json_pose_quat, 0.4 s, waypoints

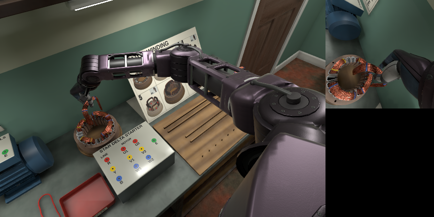R 635 -241 187, 0 -11 -99, 99 12 -1, 4, tips 12 25 105, 14 45 106, 6 37 58, -8 34 52, -18 34 47. Base. Camera 161 58 674, 32 -59 -74, -90 -43 -4
{"arm": {"position": [0.635, -0.241, 0.187], "rotation": [0.034, 0.661, 0.749, -0.040], "gripper": 0.004, "thumb": [0.012, 0.025, 0.105], "index": [0.014, 0.045, 0.106], "middle": [0.006, 0.037, 0.058], "ring": [-0.008, 0.034, 0.052], "little": [-0.018, 0.034, 0.047]}, "base": [0.000, 0.000, 0.000]}

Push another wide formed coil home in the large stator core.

{"arm": {"position": [0.688, -0.214, 0.173], "rotation": [0.039, 0.650, 0.758, -0.043], "gripper": 0.000, "thumb": [0.013, 0.034, 0.103], "index": [0.014, 0.041, 0.104], "ring": [-0.008, 0.035, 0.052], "little": [-0.017, 0.034, 0.047]}}
